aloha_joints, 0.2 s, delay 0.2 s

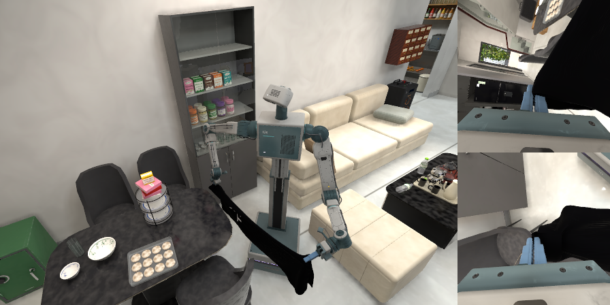R joints -62 57 113 27 -71 -104, 31 -545 838, -34 -31 -89, 62 64 -46, 3. L joints 26 15 77 78 -65 -144, 728 212 1067, 55 -78 -30, -34 12 -93, 3. Torso joints 915. Camera 1448 114 2162, -79 -28 -55, -28 96 -8
[0.446, 0.269, 1.347, 1.355, -1.138, -2.505, 0.03, -1.079, 0.988, 1.972, 0.470, -1.247, -1.814, 0.02, 0.915]

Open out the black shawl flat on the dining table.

[0.460, 0.158, 1.386, 1.209, -1.127, -2.411, 0.00, -1.072, 1.093, 1.859, 0.590, -1.178, -1.856, 0.00, 0.916]
